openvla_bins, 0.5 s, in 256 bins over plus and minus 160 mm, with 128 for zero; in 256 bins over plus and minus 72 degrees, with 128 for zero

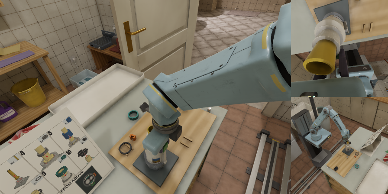R 62 138 467, 10 73 67, 62 -57 54, 24. Camera 603, -9 -73 -68

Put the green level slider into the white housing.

131 132 131 128 127 129 1
